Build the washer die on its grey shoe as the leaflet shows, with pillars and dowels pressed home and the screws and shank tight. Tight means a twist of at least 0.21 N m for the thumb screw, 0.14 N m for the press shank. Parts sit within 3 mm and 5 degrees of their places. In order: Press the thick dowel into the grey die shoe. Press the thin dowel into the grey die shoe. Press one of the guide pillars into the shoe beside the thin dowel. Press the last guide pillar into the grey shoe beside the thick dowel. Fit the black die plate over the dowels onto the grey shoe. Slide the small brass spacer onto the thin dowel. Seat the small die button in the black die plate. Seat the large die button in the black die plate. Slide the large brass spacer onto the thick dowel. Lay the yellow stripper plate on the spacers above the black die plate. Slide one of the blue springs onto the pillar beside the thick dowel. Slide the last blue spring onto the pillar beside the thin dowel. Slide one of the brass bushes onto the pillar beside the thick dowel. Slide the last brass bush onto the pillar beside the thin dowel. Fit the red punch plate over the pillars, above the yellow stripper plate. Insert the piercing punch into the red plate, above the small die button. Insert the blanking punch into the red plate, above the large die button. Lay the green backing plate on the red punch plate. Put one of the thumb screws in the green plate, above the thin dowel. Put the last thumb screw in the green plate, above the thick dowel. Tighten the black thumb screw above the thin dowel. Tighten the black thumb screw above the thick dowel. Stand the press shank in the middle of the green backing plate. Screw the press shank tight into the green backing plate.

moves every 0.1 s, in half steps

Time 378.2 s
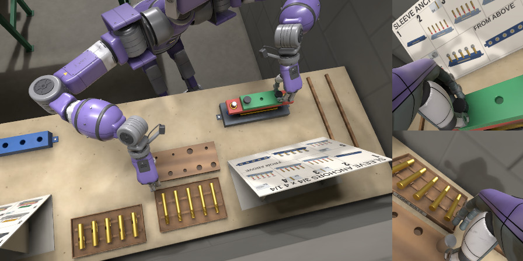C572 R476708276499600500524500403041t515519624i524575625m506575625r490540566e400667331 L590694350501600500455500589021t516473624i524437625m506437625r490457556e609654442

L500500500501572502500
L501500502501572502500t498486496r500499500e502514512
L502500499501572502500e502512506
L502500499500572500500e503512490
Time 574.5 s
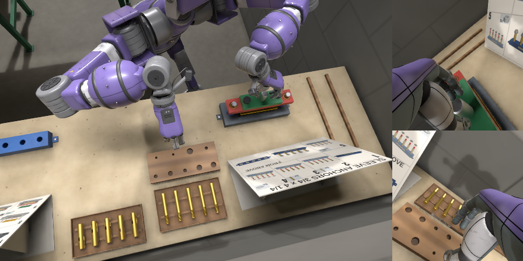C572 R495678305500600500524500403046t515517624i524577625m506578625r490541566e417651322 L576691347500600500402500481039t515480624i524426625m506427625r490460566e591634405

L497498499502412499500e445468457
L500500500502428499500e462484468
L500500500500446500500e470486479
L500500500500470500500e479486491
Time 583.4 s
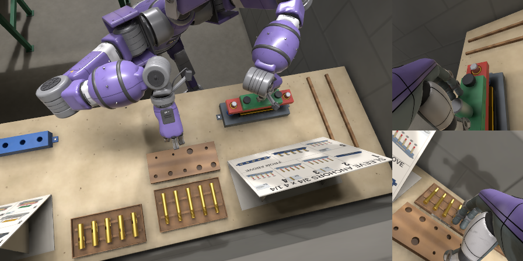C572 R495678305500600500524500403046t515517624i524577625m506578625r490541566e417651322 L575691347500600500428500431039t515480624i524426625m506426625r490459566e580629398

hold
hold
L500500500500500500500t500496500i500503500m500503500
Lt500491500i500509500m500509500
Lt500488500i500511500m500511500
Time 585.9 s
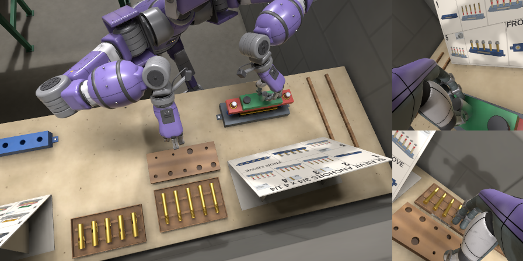C572 R495678305500600500524500403046t515517624i524577625m506578625r490541566e417651323 L575691347500600501414500551017t516469624i523438625m506438624r490457556e600638419

L503500501498564501500e539552549
L503498501500564500500
L504500500501566502500
L504500500501566502500
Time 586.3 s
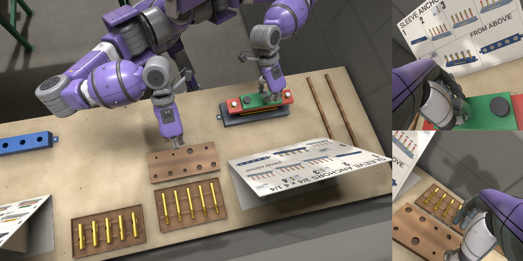C572 R495678305500600500524500403046t515517624i524577625m506578625r490541566e416651323 L575691347501600501445500584017t515469624i523438625m506438624r490457556e606646429

L504500500499566503500
L504500500498564501500
L504500500500560500500
L504500499500554500500
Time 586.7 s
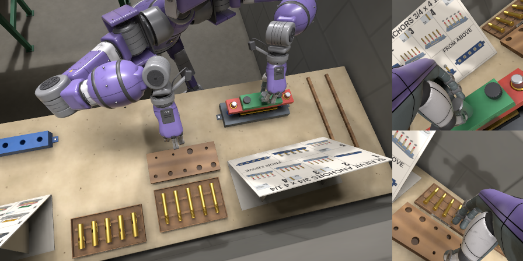C572 R495678305500600500524500403046t515517624i524577625m506578625r490541566e416651323 L575691347501600500488500599016t515469624i523438625m506437624r490457556e609653437

L504500499501542502500e503510514
L504500500499530503500
L504500500500514500500
hold
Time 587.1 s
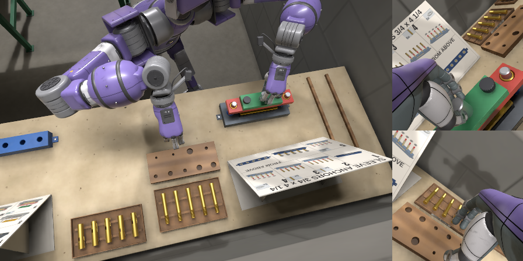C572 R495678305500600500524500403046t515517624i524577625m506578625r490541566e417651322 L575691347500600500510500600016t515469624i523438625m506437624r490457556e609655438

L504500499500500500500
hold
L504500499500502500500
L504500499500508500500
L502500499500518500500
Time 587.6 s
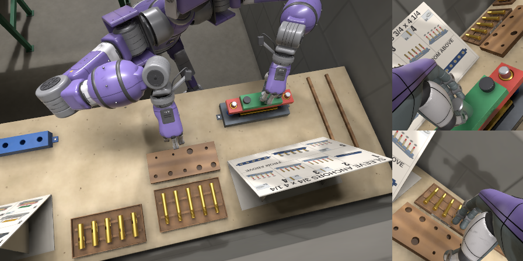C572 R495678305500600500524500403046t515517624i524577625m506578625r490541566e417651322 L575691347500600500512500599016t515469624i523438625m506438624r490457556e610655438

L502500499500528500500
L502500499500536500500
L504500499500542500500t500474490
L504500499501546502500
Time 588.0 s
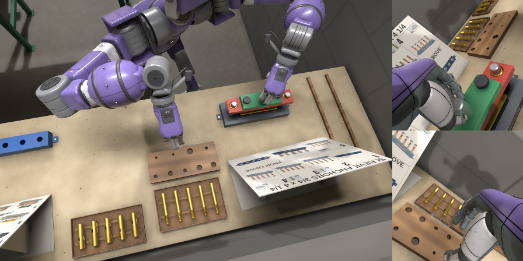C572 R495678305500600500524500403046t515517624i524577625m506578625r490541566e417651322 L575691347500600499536500593016t515469624i523438625m506437624r490457556e610657438

L504500499503546501500
L504500499500546500500e499506481
L502500499500546500500
L502500499500544500500
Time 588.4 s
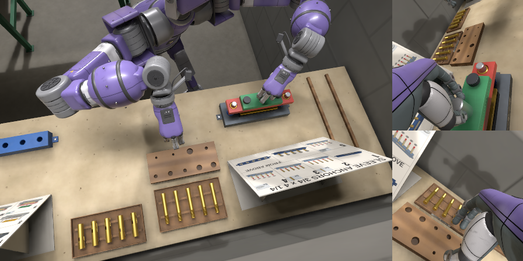C572 R495678305500600500524500403046t515517624i524577625m506578625r490541566e417652322 L575691347500600500564500577016t515469624i523438625m506437625r490457556e610659434

L501500497500542500500
L501500497500538500500t500474490m500513494
L501500497500530500500
L501500497500522500500
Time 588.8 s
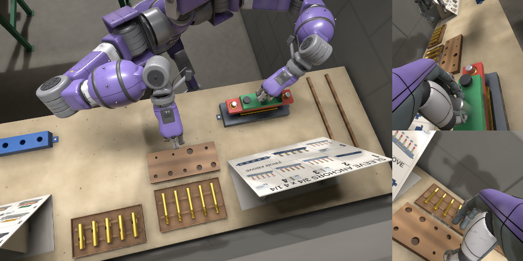C572 R495678305500600500524500403046t515517624i524577625m506578625r490541566e417651322 L575691347500600499581500559016t514469624i523438625m506437624r490457556e609661428

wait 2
Lt499476491i498511496m500511495
Lt499489497i499505499m500505498
Lt500501500i500499500m499500500
Lm500499500
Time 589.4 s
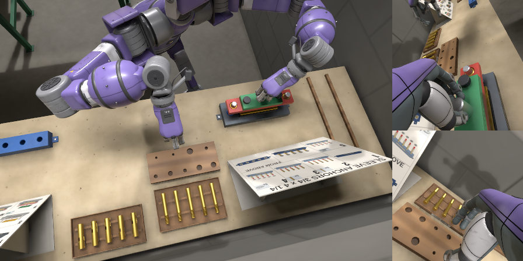C572 R495678305500600500524500403046t515517624i524577625m506578625r490541566e417651322 L575691347500600499584500554018t515470624i524437625m506437625r490457556e609661427

Lt500501500i500499500m500498500
Lt499501500i500498500m500498500
Lt499503500i500496500m500496500
Lt500510500i500490500m500492500r500502504
Lt500508500i500492500r500503506
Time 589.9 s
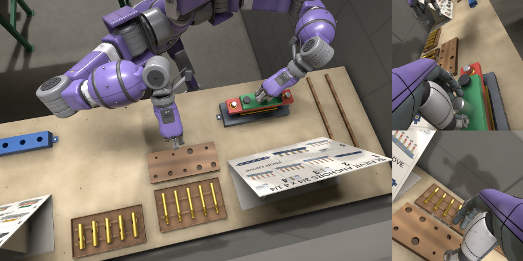C572 R495678305500600500524500403046t515517624i524577625m506578625r490541566e417651322 L575691347500600499584500554029t515475624i524431625m506431625r490457556e609661427

Li500496500r500502507
Lm500498500r500501506
L498500501500490500500
L499500503500474500500r500500502
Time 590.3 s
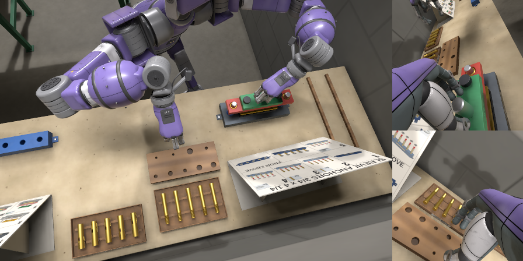C572 R495678305500600500524500403046t515517624i524577625m506578625r490541566e417651322 L575691347500600500582500557039t515480624i524427625m506426625r490460565e609661427

L501500502502454499500r500500501e504486537
Re500496500 L503500501500436500500r500500501e502480544
L500498500500424500500e502478544
L498498501500416500500e499476537
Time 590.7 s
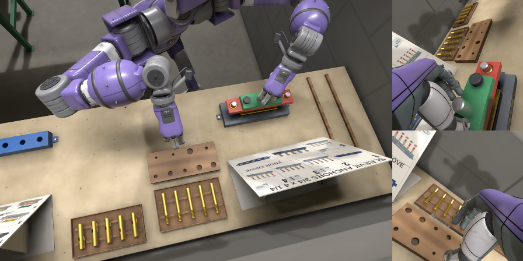C572 R495677305500600500524500403046t515517624i524577625m506578625r490541566e417651322 L575691347500600500547499588039t515480624i524427625m506426625r490460566e610658435

L498502501500410500500e497474525
L500500500498410501500e495474508
L499498498498410501500e492468490
L499500498500408500500e487464471
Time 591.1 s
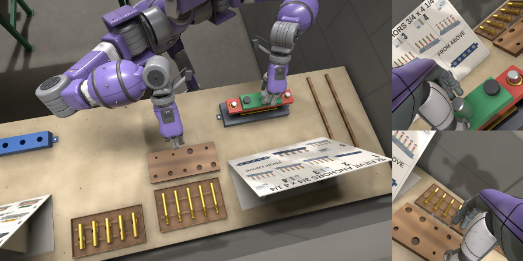C572 R495678305500600500524500403046t515517624i524577625m506578625r490541566e417651322 L575691347500600500485500599039t515480624i524427625m506426625r490460566e609652438

L499498498500412500500e484462459
L500498500500420500500e481464452
L500500500500434500500e482468453
L500502500500450500500
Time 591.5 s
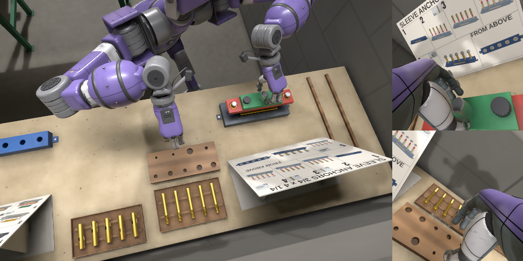C572 R495678305500600500524500403046t515517624i524577625m506578625r490541566e417651322 L575691347500600500437500578039t515480624i524427625m506426625r490460566e605645429

L500500500502470499500
hold
hold
L500500500500500500500t500499500
Lt500494500i500506500m500506500
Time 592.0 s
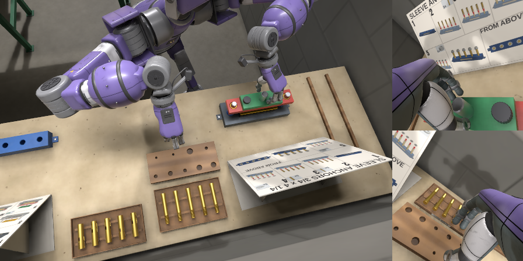C572 R495678305500600500524500403046t515517624i524577625m506578625r490541566e417651322 L575691347500600500430500572038t515480624i524427625m506427625r490460566e604643426

Lt500488500i500511500m500511500
Li500511500m501511500
Lt500490500i500510500m500511500
Lt501497499i499500500m500500499
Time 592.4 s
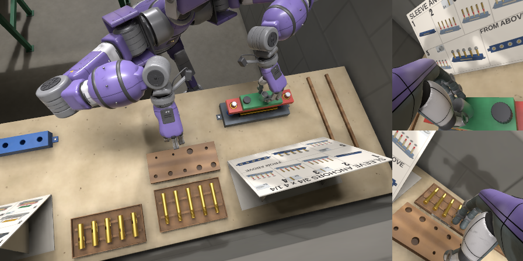C572 R495678305500600500524500403046t515517624i524577625m506578625r490541566e417651322 L575691347500600500430500572019t515471625i524437626m506438626r490460566e604643426

Lt502484494i498506497m499504496r500500498
Lt504472488i498512495m499510494r500500497
L500500500t504469486i498515494m500512494r500500497
Lt504469487i498517494m500514495r500500497
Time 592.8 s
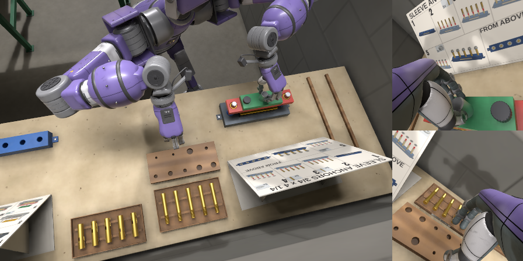C572 R495678305500600500524500403046t515517624i524577625m506578625r490541566e417651322 L575691347500600500430500572016t515469623i524437625m506438623r490460563e604644426

Lr500500497
Lr500500497
Lt503468486r500499497
hold
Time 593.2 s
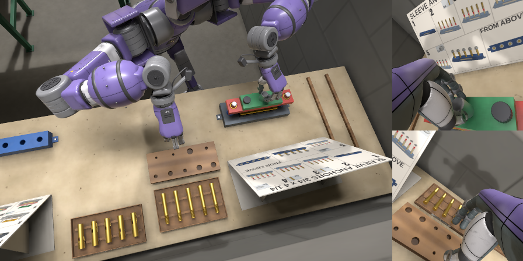C572 R495678305500600500524500403046t515517624i524577625m506578625r490541566e417651322 L575691347500600500430500572016t515469624i525438625m506439624r490459559e604643426

L500500500500504500500r500499497
L499500498500510500500
L499500498500518500500
L500500500500524500500r500499499
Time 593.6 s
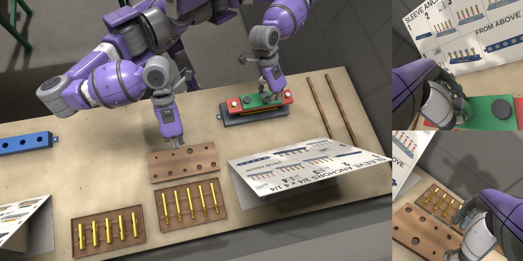C572 R495678305500600500524500403046t515517624i524577625m506578625r490541566e417651322 L575691347501600500437500577016t516469624i525438625m506439624r490458556e605644427

L500500500500530500500
L499500498501534502500
L499500498501536502500
L497500499498536501500
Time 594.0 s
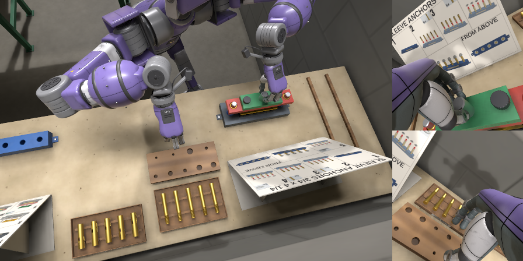C572 R495678305500600500524500403046t515517624i524577625m506578625r490541566e417651322 L576691347501600501453500588016t518469624i525437625m506440624r490457556e607648432

L497500499498534501500e507510523
L497500499501532502500t498468486i496517493m500511495
L497500499501526502500
L497500499500520500500
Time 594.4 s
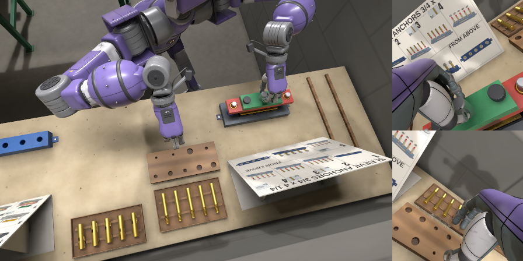C572 R495678305500600500524500403046t515517624i524577625m506578625r490541566e417651322 L576691347501600500475500597016t520469624i523436625m505440624r490457556e608650435

L497500499500512500500
Lt495469486i498519493
hold
Lt494469486
